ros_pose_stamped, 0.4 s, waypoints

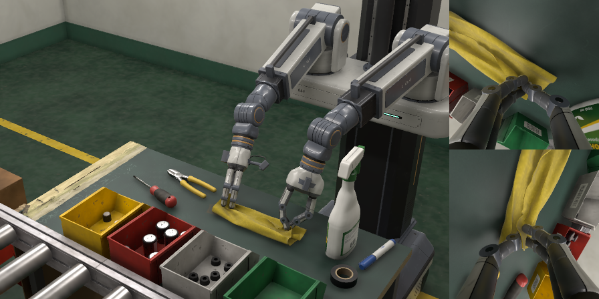R 620 -114 30, 63 16 -76, 66 41 64, 0, tips 0 -5 146, 12 4 148, -12 4 147. L 613 69 33, 44 -10 -89, -41 86 -30, 0, tips 0 5 146, 12 -1 146, -12 -3 148. Camera 1744 676 990, -70 -50 -50, -58 82 0
right_pose: {position: {x: 0.6200, y: -0.1139, z: 0.0296}, orientation: {x: 0.485, y: 0.802, z: 0.248, w: 0.244}}
right_gripper: {position: 0.0000}
right_thumb: {thumb_x: 0.0000, thumb_y: -0.0052, thumb_z: 0.1464}
right_index: {index_x: 0.0115, index_y: 0.0043, index_z: 0.1484}
right_middle: {middle_x: -0.0115, middle_y: 0.0044, middle_z: 0.1470}
left_pose: {position: {x: 0.6133, y: 0.0687, z: 0.0334}, orientation: {x: -0.242, y: 0.942, z: -0.107, w: 0.207}}
left_gripper: {position: 0.0000}
left_thumb: {thumb_x: 0.0000, thumb_y: 0.0046, thumb_z: 0.1458}
left_index: {index_x: 0.0115, index_y: -0.0015, index_z: 0.1464}
left_middle: {middle_x: -0.0115, middle_y: -0.0035, middle_z: 0.1479}

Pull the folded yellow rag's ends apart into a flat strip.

right_pose: {position: {x: 0.6178, y: -0.1156, z: 0.0295}, orientation: {x: 0.477, y: 0.824, z: 0.217, w: 0.217}}
right_thumb: {thumb_x: 0.0000, thumb_y: -0.0032, thumb_z: 0.1434}
right_index: {index_x: 0.0115, index_y: 0.0028, index_z: 0.1454}
right_middle: {middle_x: -0.0115, middle_y: 0.0044, middle_z: 0.1455}
left_pose: {position: {x: 0.6127, y: 0.0691, z: 0.0322}, orientation: {x: -0.296, y: 0.938, z: -0.090, w: 0.154}}
left_thumb: {thumb_x: 0.0000, thumb_y: 0.0046, thumb_z: 0.1438}
left_index: {index_x: 0.0115, index_y: -0.0040, index_z: 0.1454}
left_middle: {middle_x: -0.0115, middle_y: -0.0030, middle_z: 0.1454}
